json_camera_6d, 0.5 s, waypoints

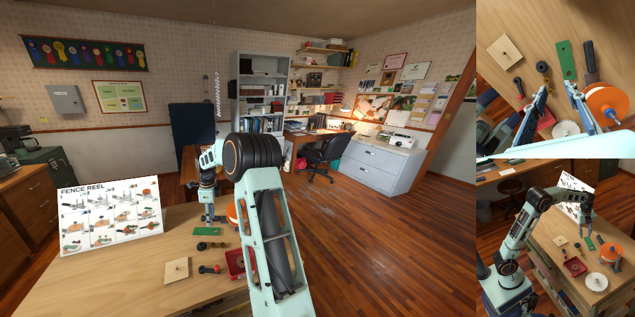R -127 274 733, 0 92 40, 1 -40 92, 43. Camera 682, 0 -92 -39
{"arm": {"position": [-0.127, 0.274, 0.733], "rotation": [-1.000, -0.002, 0.015, 0.014, -0.398, 0.917], "gripper": 0.043}}

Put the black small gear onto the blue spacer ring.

{"arm": {"position": [-0.173, 0.363, 0.729], "rotation": [-1.000, -0.004, 0.014, 0.014, -0.393, 0.919], "gripper": 0.043}}
